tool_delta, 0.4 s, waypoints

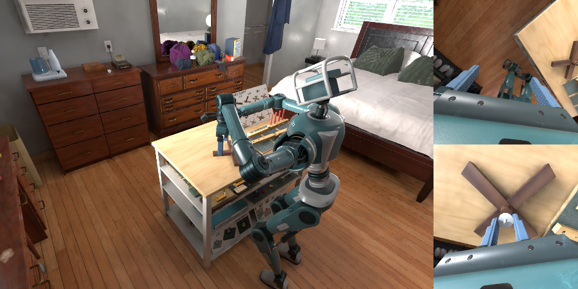R 137 881 1368, -2 100 -4, 38 4 93, 30. L 45 591 890, 0 100 0, 23 0 97, 110. Base. Camera 978, 1 55 83, 100 -3 0

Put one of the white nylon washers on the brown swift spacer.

R500498502497500500470 L500500500 B500500500
